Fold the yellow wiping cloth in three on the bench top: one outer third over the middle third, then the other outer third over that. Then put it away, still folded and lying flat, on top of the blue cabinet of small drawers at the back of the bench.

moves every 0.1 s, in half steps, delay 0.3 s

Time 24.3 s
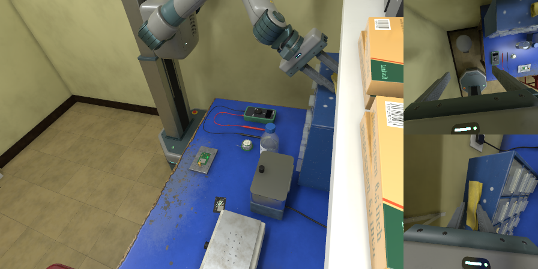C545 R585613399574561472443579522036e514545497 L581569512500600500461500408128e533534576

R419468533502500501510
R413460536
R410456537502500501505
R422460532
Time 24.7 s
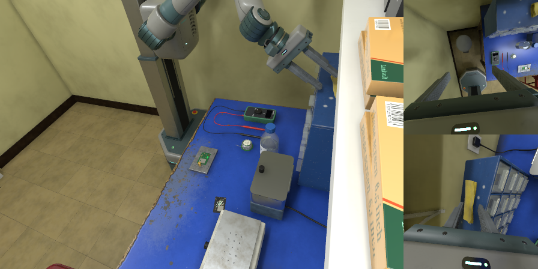C545 R576610403574561471443579521045e511539501 L580569512500600500461500408128e533534576

R439470526
R465482516
hold
hold
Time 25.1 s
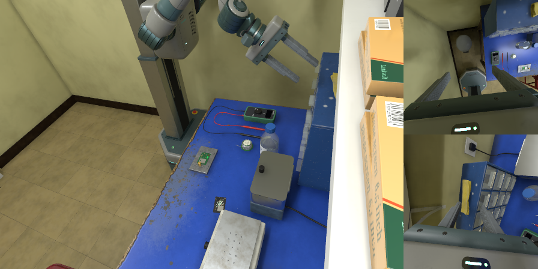C545 R561604408574561472443579522060e506531506 L580569512500600500461500408128e533534576

hold
hold
hold
hold
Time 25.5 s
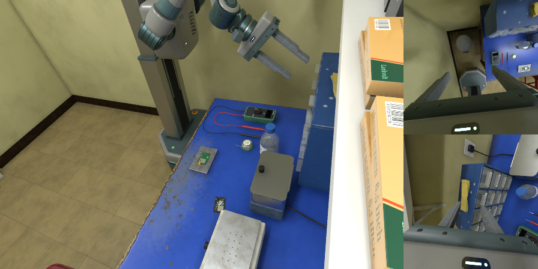C545 R557602410574561472443579522060e504529508 L580569512500600500461500408128e533534576

hold
hold
hold
hold
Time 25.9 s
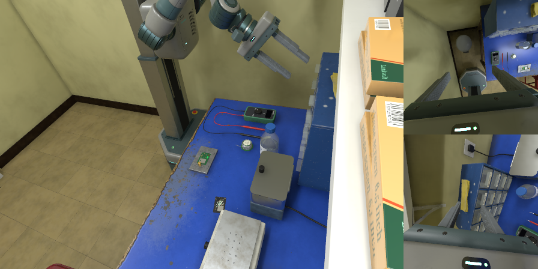C545 R557602410574561472443579522060e504529508 L580569512500600500461500408128e533534576

hold
hold
hold
hold
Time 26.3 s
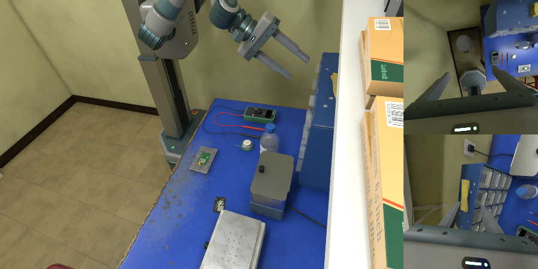C545 R557602410574561472443579522060e504529508 L580569512500600500461500408128e533534576

done
